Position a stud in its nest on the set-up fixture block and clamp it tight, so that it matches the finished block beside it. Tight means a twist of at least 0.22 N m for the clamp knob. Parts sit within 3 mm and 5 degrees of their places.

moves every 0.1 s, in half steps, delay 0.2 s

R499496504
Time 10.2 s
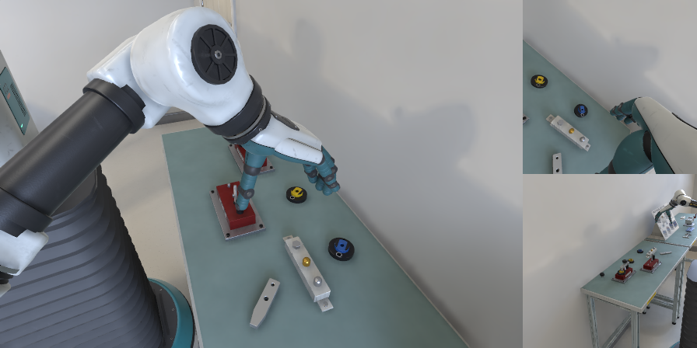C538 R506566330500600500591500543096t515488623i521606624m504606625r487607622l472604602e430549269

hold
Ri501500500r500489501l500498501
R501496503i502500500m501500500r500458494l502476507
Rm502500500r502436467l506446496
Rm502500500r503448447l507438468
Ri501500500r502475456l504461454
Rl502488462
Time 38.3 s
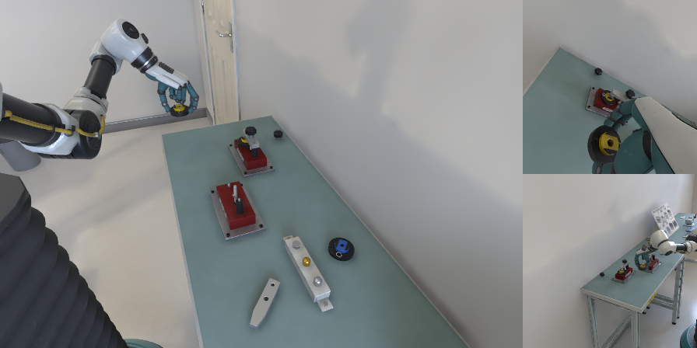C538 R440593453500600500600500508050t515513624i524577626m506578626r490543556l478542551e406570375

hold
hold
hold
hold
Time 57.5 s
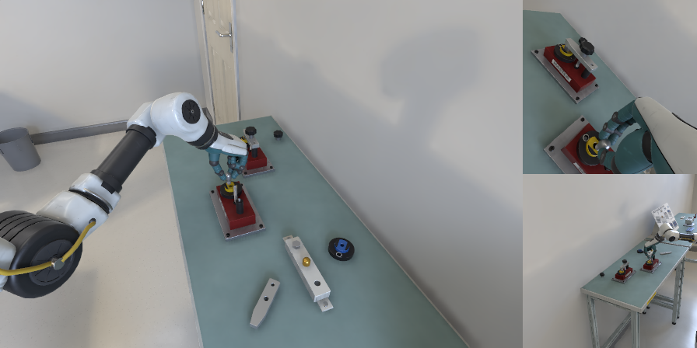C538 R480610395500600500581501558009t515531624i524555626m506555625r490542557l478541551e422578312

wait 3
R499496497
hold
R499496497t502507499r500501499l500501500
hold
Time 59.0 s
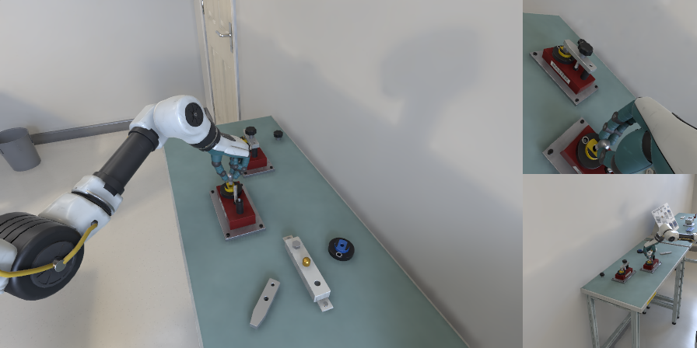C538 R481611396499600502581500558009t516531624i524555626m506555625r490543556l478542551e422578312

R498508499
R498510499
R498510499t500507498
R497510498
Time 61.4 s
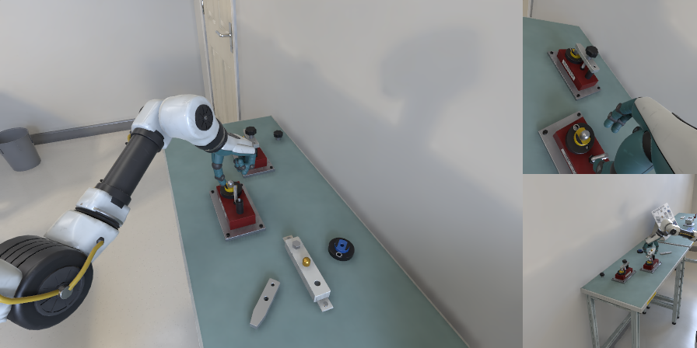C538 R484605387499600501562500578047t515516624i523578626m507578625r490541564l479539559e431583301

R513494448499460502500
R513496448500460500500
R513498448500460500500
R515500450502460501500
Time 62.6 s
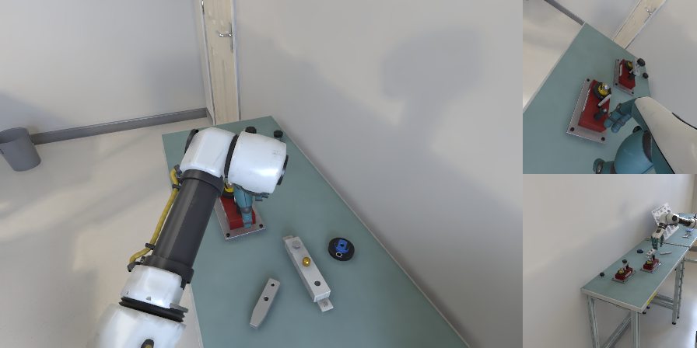C538 R493607357499600499484500599047t515516624i523578626m507578625r490541566l479539560e462573264

R515508450500460500500
R515510450500460500500
R513510451499460502500
R513512451499460502500
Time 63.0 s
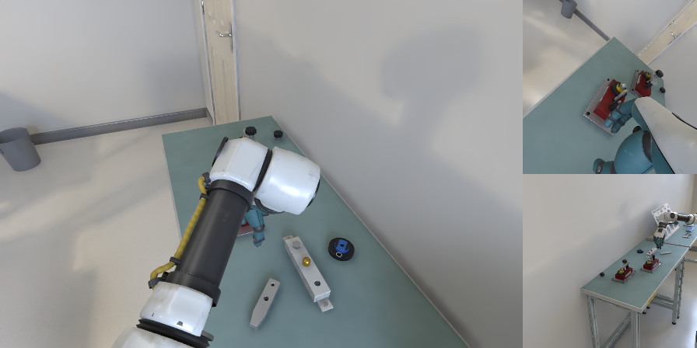C538 R496609347500600500458500591047t515516624i523578626m507578625r490541566l479539560e468566258

R512512453500460500500
R512514453500460500500
R512516453500460500500
R512518453500458500500
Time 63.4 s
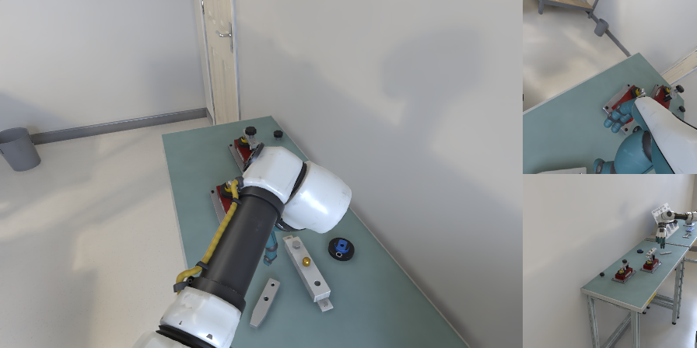C538 R499612338499600499435500576047t515516624i523578626m507578625r490541566l479539560e470563257

R511522455500458500500
R509526461500460500500
R508530470500466500500
R503530481500476500500
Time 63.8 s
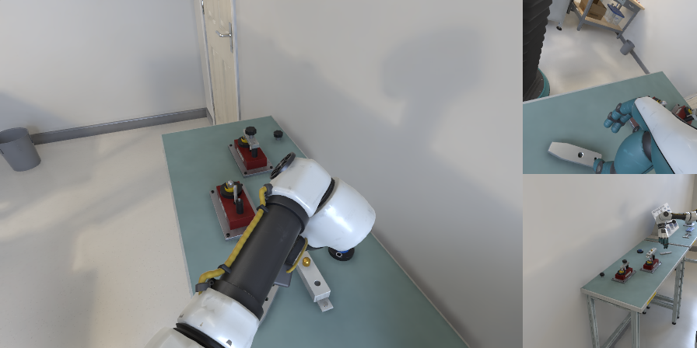C538 R501616329499600500417500555047t515516624i523578626m507578625r490541566l479539560e470563261

R498522492498486499500
hold
hold
hold
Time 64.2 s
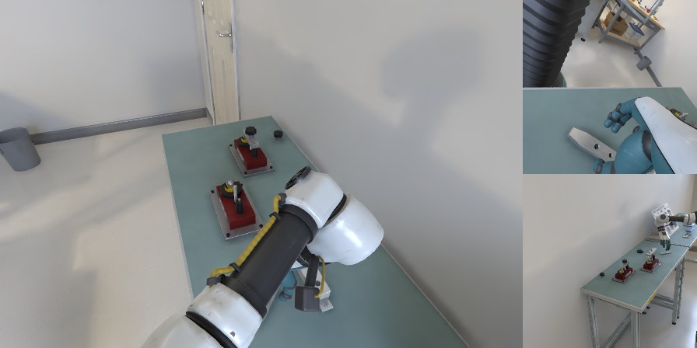C538 R502622325499600500409500542047t515516624i523578626m507578625r490541566l479539560e469565265

R496514499501502498500t500505500i500494500m500495500
R496532499
R494540498t500505500i500494500m500495500
R496532499501502498500t500504500i500494500m500495500
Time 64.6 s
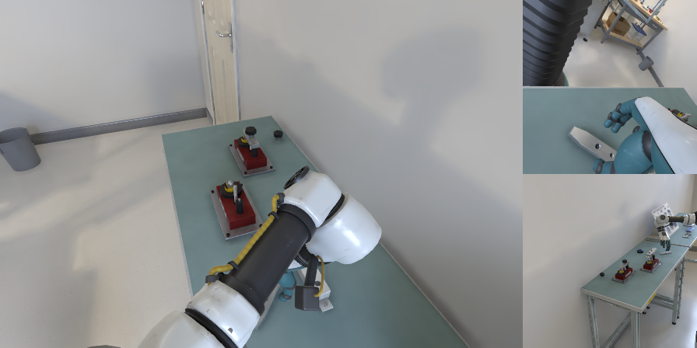C538 R502624325500600500409500542042t515518624i523575626m507575625r490541566l479539560e468567266

R496522499t500504500i500494500m500495500
R497514498500502500500i500494500m500495500
R497506501t500504500i500494500m500495500
Rt500504500i500494500m500495500
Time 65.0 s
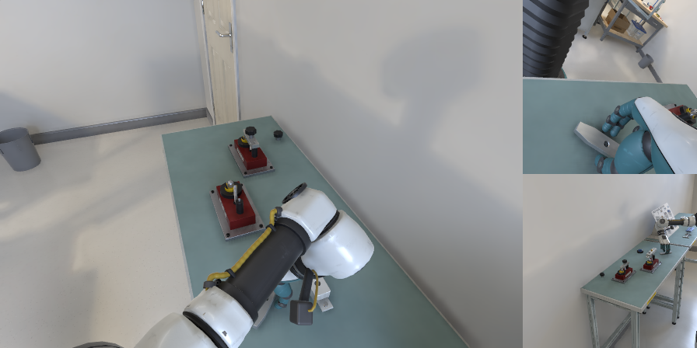C538 R502631325500600500410500543030t515523624i523567626m506569625r490541566l479539560e466568267

Rt500504500i500499500m500495500
Rt500504500m500495500
Rt500501500i500499499m500499500
Rt500508498i499493498m500497498r500500499l500500499
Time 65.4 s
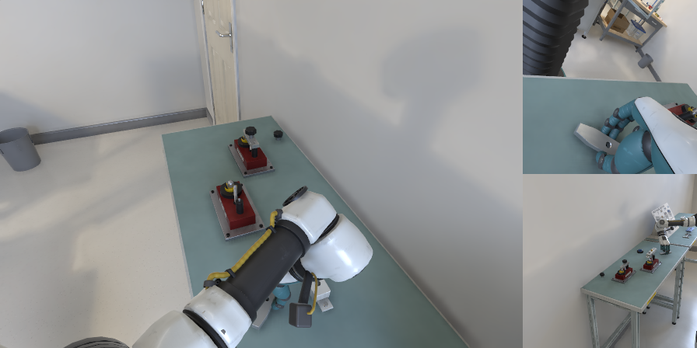C538 R502631325500600500410500544022t515526624i524563626m507564626r490541566l479539560e466568268

Rt501516495i499489497m499493496r500500497l500500497
Rt502522493i498488496m499490495l501500497
Rr500500497
Ri498488496m500490496r500500497l501501497
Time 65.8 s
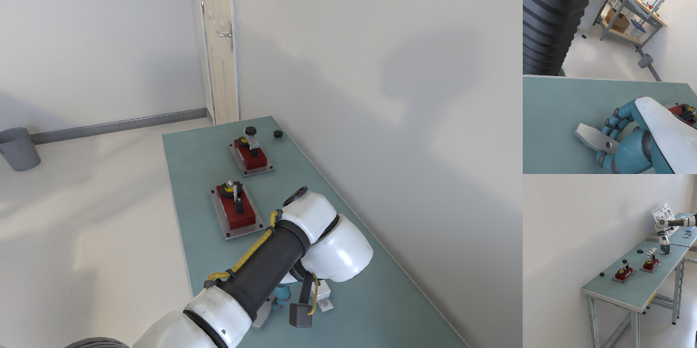C538 R502631325500600500410500544019t515528624i524562625m506563625r490541564l478539558e466568268

R496496499
Ri499489497r500500497
R496496499r500500497l500500498
hold
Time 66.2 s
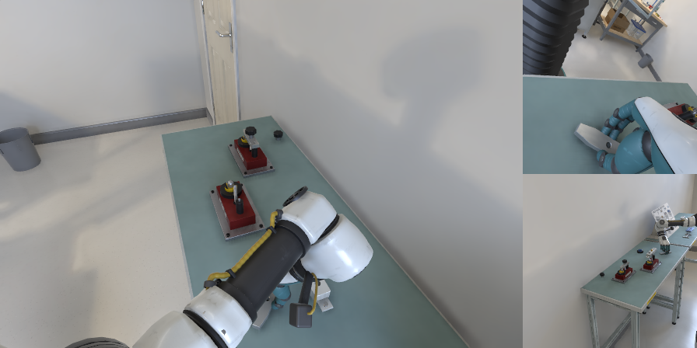C538 R502631325500600500410500544019t515528624i523561625m507562625r490541561l479540555e466569268

Rr499501497l500500498
hold
hold
R495480504500504500500r500501499l500501499
R494464508500512500500
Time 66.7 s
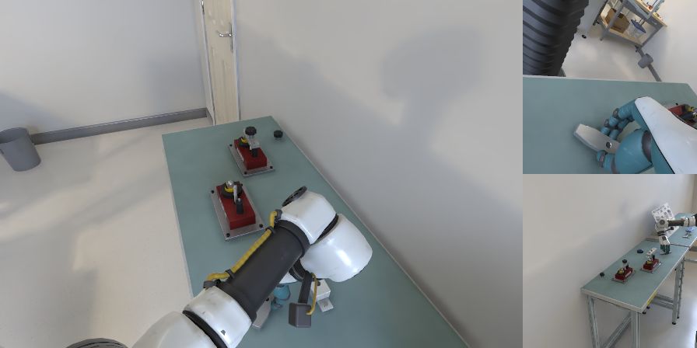C538 R502631326500600500410500544019t515528624i524561626m507562625r490541557l479540552e466569268

R492456516500524500500
R490460522500534500500
R488464528500540500500
R489468531501542498500
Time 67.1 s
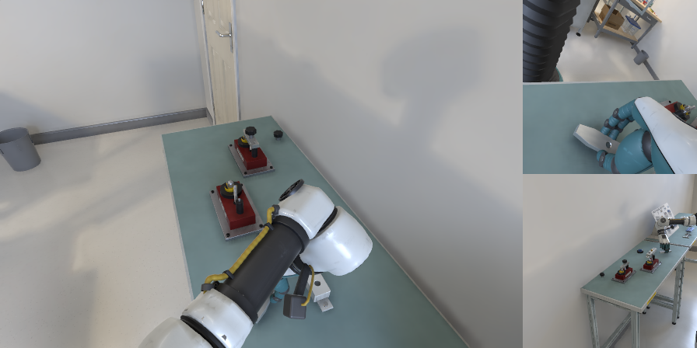C538 R501626328500600500415500553019t515528624i524561626m507562625r490542556l478541551e468567262

R488470533501542498500
R487470534500542500500
R487472534500542500500
R487474534500542500500
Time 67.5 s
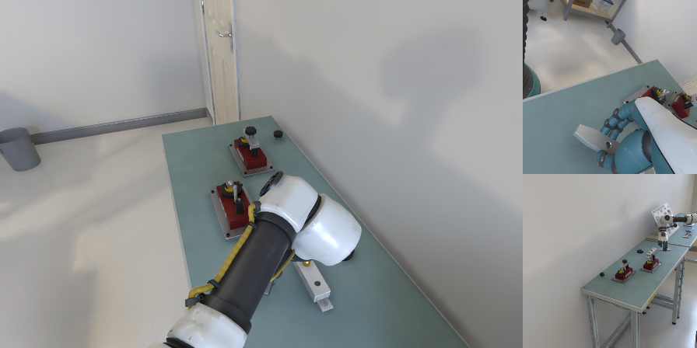C538 R499620334500600500433501574019t515528624i524561626m507562625r490542556l478541551e468565256

R486476536500542500500
R487476537500540500500
R487476537501542498500
R487476537501542498500
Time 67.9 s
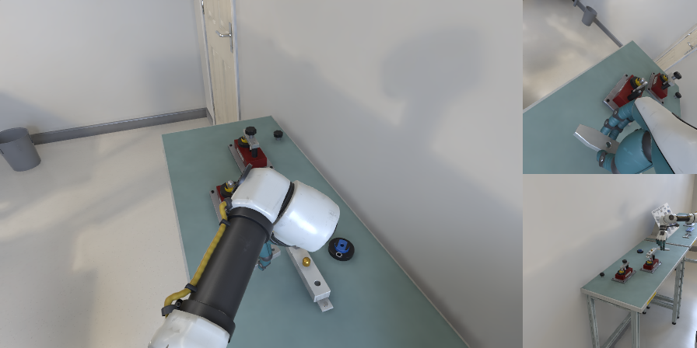C538 R497616341500600499457501590019t515528624i524561626m507562625r490542556l478541551e467567253

R484478538500542500500
R486478539500542500500t504521493i498488496m499491497r500501499l500501500
R486478539500542500500
R486478539501542498500
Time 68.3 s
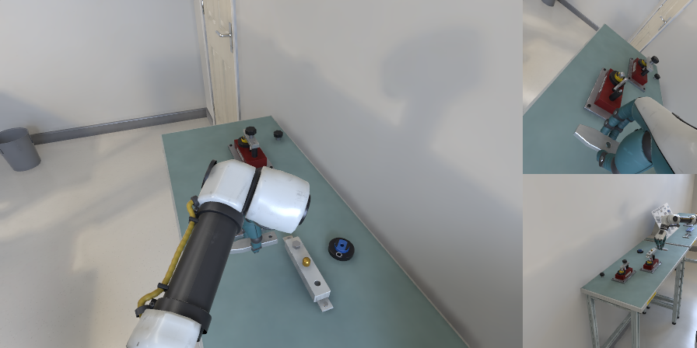C538 R495612348500600499484501599019t515528624i524561626m507562625r490542556l478541551e464571256

R486478539501542498500
R484480538500540500500
R483480539498540499500
R485480540498540499500
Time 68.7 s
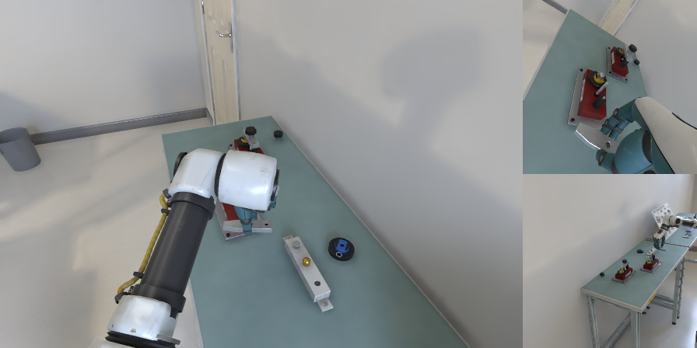C538 R493608356500600500512500599019t516528624i524561626m507562625r490543556l478542551e456579263

R485482540498542499500
R486482539500542500500
R484484538501542498500
R486482539499542497500
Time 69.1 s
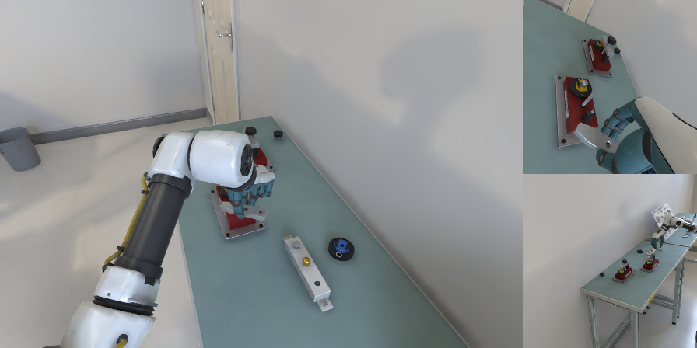C538 R491605364499600499539501592019t516528624i524561626m507562625r490543556l478542551e446584277

R485484540498542499500
R485484540498540499500
R485488540500542500500t501521493
R483488539499542497500
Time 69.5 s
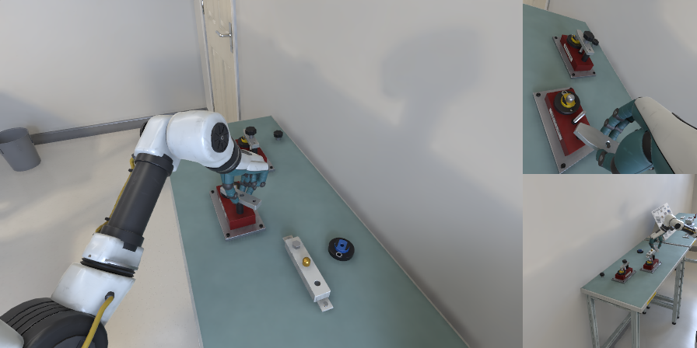C538 R488603372499600499564501577019t516528624i524561626m507562625r490543556l478542551e436586291

R483490539499542497500
R482492541499540497500
R486502539500540500500
R487510534500540500500
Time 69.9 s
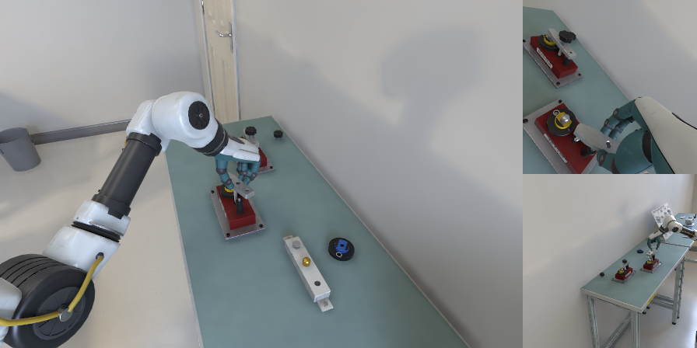C538 R486601380500600499583501556019t515528624i524561626m507562625r490543556l478542551e427582304

R491518521500530500500
R494520508501516498500
R497514501
hold
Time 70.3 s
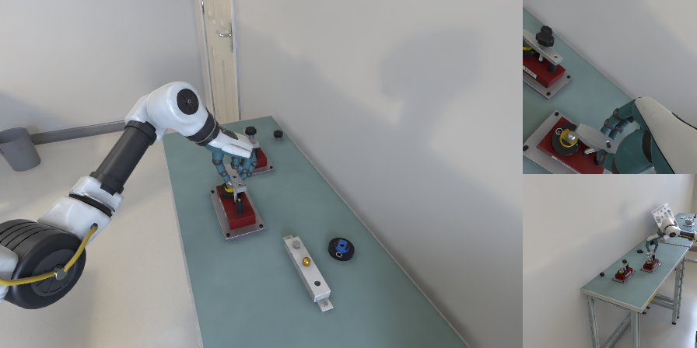C538 R484604386499600499593501536019t515528624i524561626m507562625r490543556l478542551e423579310

hold
hold
R497498498502506497500
R496498495503512495500
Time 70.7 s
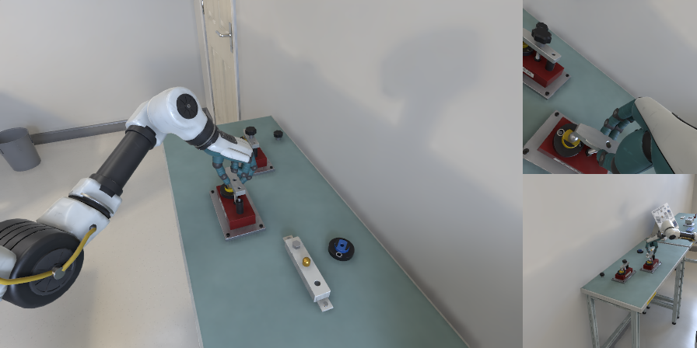C538 R484606386500600500594500535019t515528624i524561626m507562625r490543556l478542551e423580310

R496502495
R497504498
R498508499
R498510499
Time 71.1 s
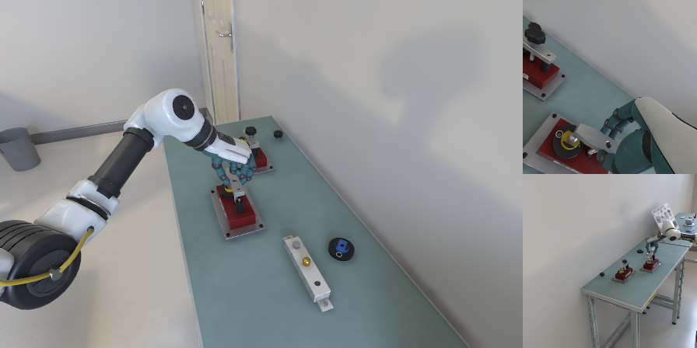C538 R484607386502600501595498530019t515528624i524561626m507562625r490543556l478542551e421580310

R497512498
R497512498
R497510498501500498500
R498508499
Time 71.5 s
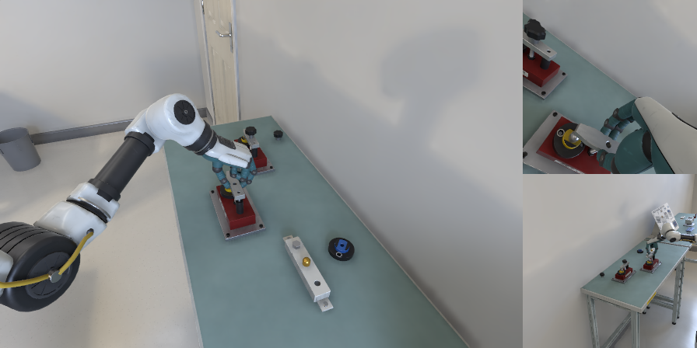C538 R484609386502600501595498530019t515528624i524561626m507562625r490543556l478542551e421581309

R498508499
R498506499
R497502498
Rt503520493
